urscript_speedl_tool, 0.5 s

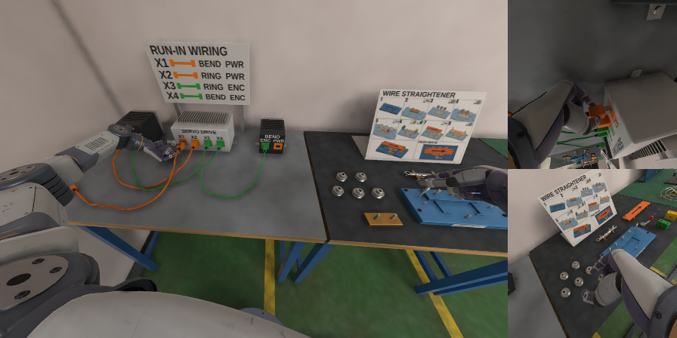R 430 318 272, -46 71 53, 86 21 47, 23, tips 15 20 124, 15 73 125, 6 43 74, -10 40 66, -22 39 60. L -348 489 618, 88 9 47, 6 -99 9, 8, tips 15 -31 124, 16 -63 125, 7 -45 63, -10 -43 56, -22 -42 51. Base. Head 17 46. Camera 540, 0 72 70, 100 0 0

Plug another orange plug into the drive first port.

speedl(in_tool([0.000, 0.000, 0.000, 0.00, 0.00, 0.00]), a=5) # right
rq_move(195) # right
set_thumb([0.000, 0.000, 0.000]) # right
set_index([0.000, 0.000, 0.000]) # right
set_middle([0.000, 0.000, 0.000]) # right
set_ring([0.000, 0.000, 0.000]) # right
set_little([0.000, 0.000, 0.000]) # right
speedl(in_tool([0.017, 0.001, 0.012, 0.00, 0.00, 0.00]), a=5) # left
rq_move(255) # left
set_thumb([0.000, 0.000, 0.000]) # left
set_index([0.000, 0.000, 0.000]) # left
set_middle([0.000, 0.000, 0.000]) # left
set_ring([0.000, 0.000, 0.000]) # left
set_little([0.000, 0.000, 0.000]) # left
set_base([0.000, 0.000, 0.000])
set_head([0.00, 0.00])
